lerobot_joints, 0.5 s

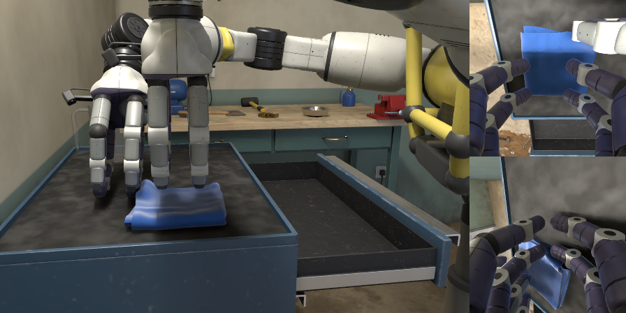R joints 97 5 -92 65 127 -64 124, 739 243 1007, -16 63 -76, 28 -71 -64, 7, tips 29 -16 235, 29 17 235, -29 17 235, -29 -17 234. L joints 113 44 -95 109 -71 96 -8, 606 277 1050, 0 2 -100, 28 -96 -2, 60, tips 30 43 235, 29 -43 235, -29 -42 235, -29 42 235. Torso joints 565. Camera 404 945 1242, 16 -96 -24, -99 -16 0
{"right_j1.pos": 97.3, "right_j2.pos": 4.5, "right_j3.pos": -92.1, "right_j4.pos": 64.9, "right_j5.pos": 127.0, "right_j6.pos": -63.7, "right_j7.pos": 123.9, "right_grip.pos": 4, "right_thumb_x.pos": 29.1, "right_thumb_y.pos": -16.3, "right_thumb_z.pos": 234.5, "right_index_x.pos": 29.5, "right_index_y.pos": 16.7, "right_index_z.pos": 234.5, "right_middle_x.pos": -29.5, "right_middle_y.pos": 17.1, "right_middle_z.pos": 235.1, "right_ring_x.pos": -29.5, "right_ring_y.pos": -16.6, "right_ring_z.pos": 234.4, "left_j1.pos": 113.4, "left_j2.pos": 43.9, "left_j3.pos": -95.2, "left_j4.pos": 109.4, "left_j5.pos": -70.7, "left_j6.pos": 95.9, "left_j7.pos": -8.2, "left_grip.pos": 30, "left_thumb_x.pos": 29.8, "left_thumb_y.pos": 42.6, "left_thumb_z.pos": 234.9, "left_index_x.pos": 29.5, "left_index_y.pos": -42.6, "left_index_z.pos": 234.5, "left_middle_x.pos": -29.5, "left_middle_y.pos": -42.4, "left_middle_z.pos": 234.9, "left_ring_x.pos": -29.5, "left_ring_y.pos": 42.2, "left_ring_z.pos": 234.7, "t1.pos": 564.9}

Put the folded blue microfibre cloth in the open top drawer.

{"right_j1.pos": 96.8, "right_j2.pos": 4.9, "right_j3.pos": -91.6, "right_j4.pos": 64.9, "right_j5.pos": 127.2, "right_j6.pos": -63.4, "right_j7.pos": 123.3, "right_grip.pos": 4, "right_thumb_x.pos": 29.0, "right_thumb_y.pos": -16.2, "right_thumb_z.pos": 234.5, "right_index_x.pos": 29.5, "right_index_y.pos": 17.0, "right_index_z.pos": 234.2, "right_middle_x.pos": -29.5, "right_middle_y.pos": 17.1, "right_middle_z.pos": 235.1, "right_ring_x.pos": -29.5, "right_ring_y.pos": -16.4, "right_ring_z.pos": 234.3, "left_j1.pos": 111.3, "left_j2.pos": 44.6, "left_j3.pos": -95.7, "left_j4.pos": 110.8, "left_j5.pos": -72.6, "left_j6.pos": 93.8, "left_j7.pos": -7.5, "left_grip.pos": 30, "left_thumb_x.pos": 29.8, "left_thumb_y.pos": 43.0, "left_thumb_z.pos": 235.0, "left_index_x.pos": 29.5, "left_index_y.pos": -42.7, "left_index_z.pos": 235.0, "left_middle_x.pos": -29.5, "left_middle_y.pos": -42.4, "left_middle_z.pos": 235.0, "left_ring_x.pos": -29.5, "left_ring_y.pos": 42.6, "left_ring_z.pos": 234.8, "t1.pos": 564.9}
